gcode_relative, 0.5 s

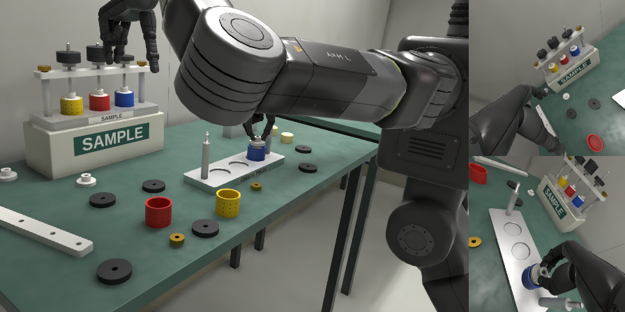R 468 -54 943, 0 0 -100, 80 60 0, 13, tips 16 30 125, 24 59 126, 6 57 126, -10 42 56, -22 41 51. L 471 389 1171, 0 0 -100, -100 0 0, 96, tips 15 12 123, 23 -106 124, 6 -106 125, -10 -40 66, -22 -39 60. Base. Camera -121 855 1272, 55 -76 -35, -78 -61 9

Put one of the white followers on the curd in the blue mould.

T1 G91 G1 X0.2 Y-1.4 Z-5.8 A-0.4 B-0.9 C0.0 S0.0
